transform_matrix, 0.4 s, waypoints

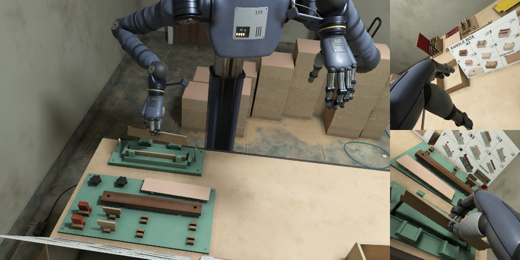R 298 -356 126, 5 0 -100, 96 -29 5, 0, tips 16 41 123, 22 56 124, 5 55 124, -10 43 56, -22 42 51. L 575 61 464, 0 0 -100, -100 0 0, 96, tips 15 12 123, 21 -106 124, 4 -106 125, -13 -107 122, -28 -104 102. Base. Camera 1207 -367 902, -75 13 -65, 14 99 3
right matrix: 0.289 0.956 0.047 0.298 0.957 -0.289 -0.001 -0.356 0.013 0.045 -0.999 0.126; gripper: 0.000; thumb: 0.016 0.041 0.123; index: 0.022 0.056 0.124; middle: 0.005 0.055 0.124; ring: -0.010 0.043 0.056; little: -0.022 0.042 0.051
left matrix: 0.001 -1.000 -0.001 0.575 -1.000 -0.001 0.000 0.061 0.000 0.001 -1.000 0.464; gripper: 0.096; thumb: 0.015 0.012 0.123; index: 0.021 -0.106 0.124; middle: 0.004 -0.106 0.125; ring: -0.013 -0.107 0.122; little: -0.028 -0.104 0.102
base: 0.000 0.000 0.000

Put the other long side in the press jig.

right matrix: 0.289 0.956 0.044 0.288 0.957 -0.289 -0.001 -0.356 0.012 0.042 -0.999 0.105; thumb: 0.018 0.061 0.113; index: 0.021 0.044 0.119; middle: 0.005 0.045 0.119; ring: -0.010 0.042 0.056; little: -0.021 0.042 0.051
left matrix: 0.001 -1.000 -0.001 0.576 -1.000 -0.001 0.000 0.061 0.000 0.001 -1.000 0.463
